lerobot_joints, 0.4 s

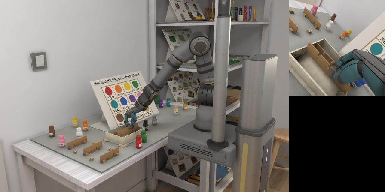R joints -99 16 -63 137 -42 3 77, 377 216 67, -1 8 -100, 99 13 0, 0, tips 15 35 103, 18 46 103, 4 45 101. Torso joints 512. Base. Camera -504 1159 559, 62 -74 -25, -77 -64 -2
{"j1.pos": -99.2, "j2.pos": 16.3, "j3.pos": -62.7, "j4.pos": 136.7, "j5.pos": -42.0, "j6.pos": 2.8, "j7.pos": 77.3, "grip.pos": 0, "thumb_x.pos": 14.5, "thumb_y.pos": 35.4, "thumb_z.pos": 102.7, "index_x.pos": 18.4, "index_y.pos": 46.0, "index_z.pos": 103.4, "middle_x.pos": 3.8, "middle_y.pos": 44.6, "middle_z.pos": 101.1, "t1.pos": 511.8, "forward.pos": 0.0, "left.pos": 0.0, "turn_left.pos": 0.0}

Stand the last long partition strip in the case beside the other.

{"j1.pos": -97.1, "j2.pos": 19.9, "j3.pos": -60.8, "j4.pos": 136.9, "j5.pos": -40.9, "j6.pos": -0.4, "j7.pos": 78.1, "grip.pos": 0, "thumb_x.pos": 15.3, "thumb_y.pos": 47.3, "thumb_z.pos": 97.5, "index_x.pos": 17.3, "index_y.pos": 38.8, "index_z.pos": 100.4, "middle_x.pos": 4.2, "middle_y.pos": 39.2, "middle_z.pos": 97.9, "t1.pos": 511.8, "forward.pos": 0.0, "left.pos": 0.0, "turn_left.pos": 0.0}
